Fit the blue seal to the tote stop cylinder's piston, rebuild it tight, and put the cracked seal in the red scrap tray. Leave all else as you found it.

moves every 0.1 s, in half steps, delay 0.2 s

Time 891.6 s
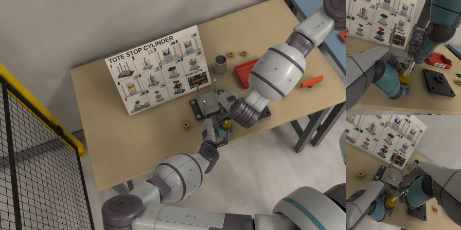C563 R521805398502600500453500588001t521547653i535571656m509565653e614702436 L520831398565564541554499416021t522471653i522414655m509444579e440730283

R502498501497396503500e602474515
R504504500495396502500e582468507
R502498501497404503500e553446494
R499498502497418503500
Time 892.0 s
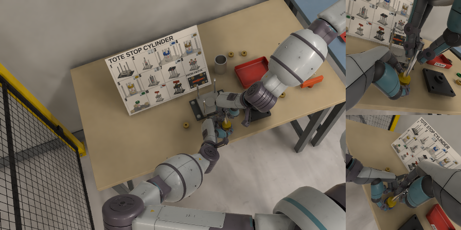C563 R521805398502600501408502540000t521547653i535571656m509564652e632694438 L520831398565564541554499416021t521471653i522414655m509444579e440730283

R501506498496430500500i496482493m500497499
R497498501497442501500 L496496498
R499500502498462499500
R499498502498478499500i496485495m499494497e442430458
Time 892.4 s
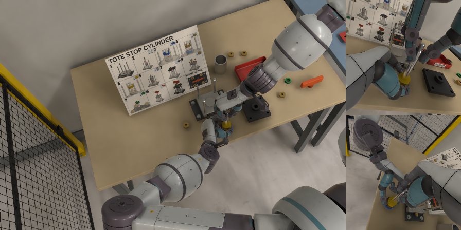C563 R521805398501600501401501487000t521548653i536570656m509564653e629677432 L520830398564564541554499416021t520471652i522414655m509444579e440730283

R497498503500488500500e482484490 L500498500
R496500505502490501500e528542525
R504504502498486499500e554570541
R506500501498484499500e545564532
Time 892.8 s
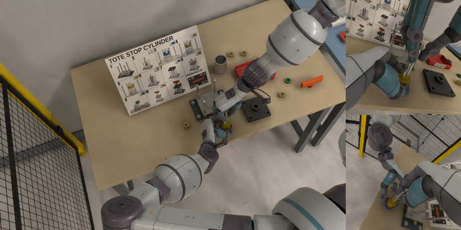C563 R520804398500600501403501475000t521549652i536570656m508564652e626674430 L519830398565564541555499416021t521471653i522414655m509444579e440730283

R503498499500486500500
R499498497500486500500
R499500497500486500500
R500500500500486500500
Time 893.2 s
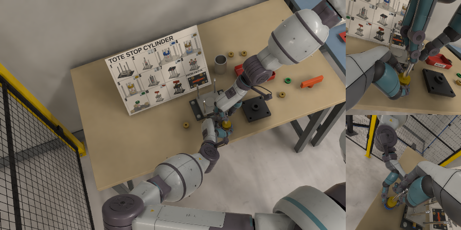C563 R521804399501600500406501465000t521549652i536570656m508564652e633685436 L520830398565564541554499416021t521471653i522414655m509444579e440730283

R502500501500486500500
R502500501498488499500
R500498500500488500500
R499498497500486500500
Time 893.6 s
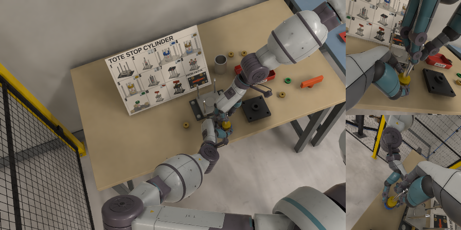C563 R521805399501600500410501456000t521549652i536570656m508564652e637694439 L520830398564564541555499416021t520471652i522414655m509444579e440730283

R501498498500484500500
R500500500500468500500
R500500500500448500500e500578511
R500500500498438499500
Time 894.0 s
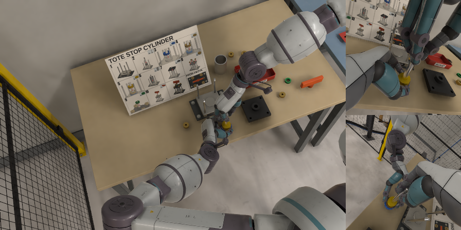C563 R521804398501600501418501442000t521549652i536570656m508564652e640703441 L520830398564564541555499416021t520471652i522414655m509444579e440730283

R500500500498424499500e462568501
R498500499499408497500
R497500497501398498500e411540488
R497500497501396498500e397522482 Lt506477494
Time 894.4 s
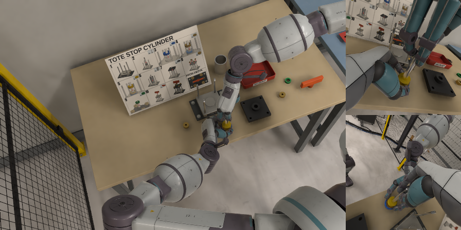C563 R521804399500600500471500404000t521549652i536570656m508564652e633719441 L520830398564564541555499416021t520471653i522414655m509444579e440730283

R498498499501396498500e395508477
R499500497502398496500e393500472
R499500497503398497500e399482468
R499500497503396497500e402470465 L500500500
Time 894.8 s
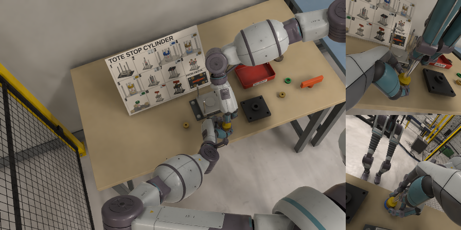C563 R521804398499600499545500411000t521549652i536570656m508563652e613723437 L520830398564564541554499416022t520472653i522415655m509444579e440730283

R498500499503396497500e411470464
R499500497503396497500e427474467
R500500500505396498500e443470471 L497498501
R500500500504398500500
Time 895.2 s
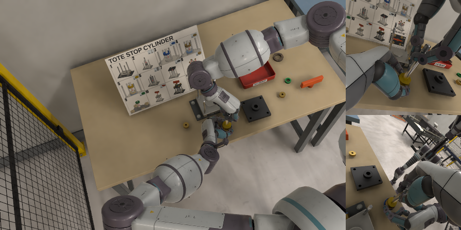C563 R521804398499600498591500458000t522549653i536570656m508563652e596718430 L520831398564564541554499416022t521472653i523415655m509444579e440730283

R501500498504426500500e474474485
R500500500504468500500
R500500500503492499500
hold
